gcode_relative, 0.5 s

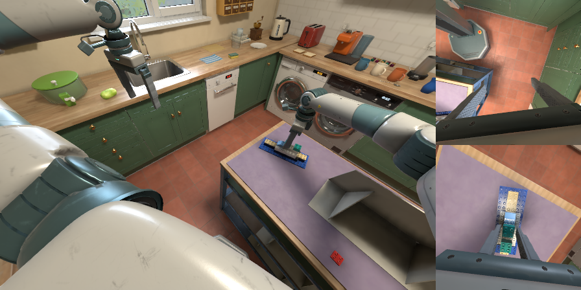R 727 -24 954, -1 0 -100, 100 -5 -1, 43. L 400 543 1204, 0 0 -100, 0 100 0, 128. Base. Camera 121 42 1532, 54 32 -78, 51 -86 0

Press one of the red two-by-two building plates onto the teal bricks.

T1 G91 G1 X0.3 Y-0.6 Z23.3
